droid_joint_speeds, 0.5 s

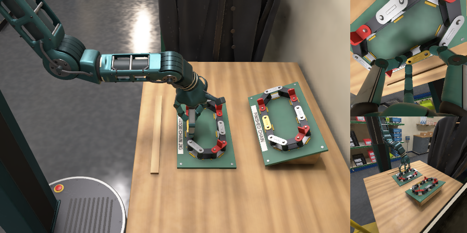R joints 5 17 76 25 -60 142, 538 5 56, 0 2 -100, -89 -46 -1, 43, tips 0 -14 152, 51 30 152, -14 8 153. Torso joints 839. Base. Camera 453 -681 752, 4 71 -70, 100 -5 1

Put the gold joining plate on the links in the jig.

[0.00, 0.00, -0.04, 0.01, 0.03, -0.02, 0.81, 0.000, 0.000, 0.000, 0.000, 0.000, 0.000, 0.000, 0.000, 0.000, 0.000, 0.000, 0.000, 0.000]
